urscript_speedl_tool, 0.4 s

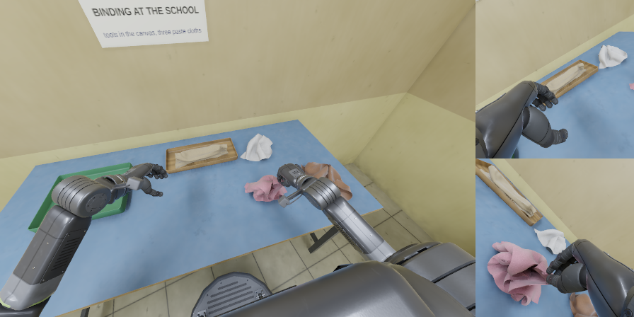R 182 548 393, 0 94 33, -36 -31 88, 0, tips 15 38 125, 22 52 126, 3 52 126, -13 47 122, -27 49 110. L -260 462 318, 29 94 19, 7 17 -98, 50, tips 15 -14 125, 21 -79 125, 4 -79 125, -12 -80 122, -28 -82 109. Base. Camera 664, 0 73 69, 100 0 0

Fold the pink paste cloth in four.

speedl(in_tool([-0.003, 0.013, -0.042, 0.01, 0.03, -0.01]), a=5) # right
rq_move(255) # right
set_thumb([0.000, 0.000, 0.000]) # right
set_index([0.000, 0.000, 0.000]) # right
set_middle([0.000, 0.000, 0.000]) # right
set_ring([0.000, 0.000, 0.000]) # right
set_little([0.000, 0.000, 0.000]) # right
speedl(in_tool([0.000, 0.000, 0.000, 0.00, 0.00, 0.00]), a=5) # left
rq_move(120) # left
set_thumb([0.000, 0.000, 0.000]) # left
set_index([0.000, 0.000, 0.000]) # left
set_middle([0.000, 0.000, 0.000]) # left
set_ring([0.000, 0.000, 0.000]) # left
set_little([0.000, 0.000, 0.000]) # left
set_base([0.000, 0.000, 0.000])
